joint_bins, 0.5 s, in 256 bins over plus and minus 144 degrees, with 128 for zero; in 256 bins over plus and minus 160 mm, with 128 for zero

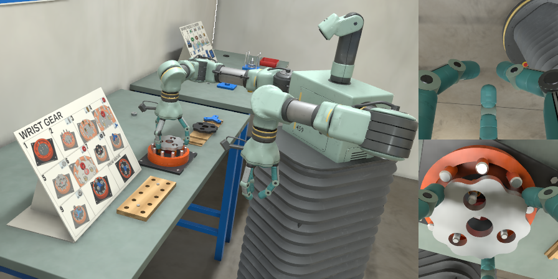R joints 83 62 -76 113 -132 122 -30, 440 -336 72, 0 0 -100, -79 -62 0, 97, tips 0 -55 147, 40 22 146, -59 34 147. L joints 114 40 -103 121 -104 100 -53, 410 165 140, 0 0 -100, -16 -99 0, 21, tips 0 18 146, 16 -9 147, -16 -9 147. Torso joints 315. Base. Camera 1001 924 676, -46 -80 -39, -88 46 11

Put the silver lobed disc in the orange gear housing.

127 128 128 128 128 127 129 146 128 128 128 128 129 129 128 128 128 128 128 128 128 128 128 128 37 128 128 128 128 128 128 128 128 128 128 128 128 128
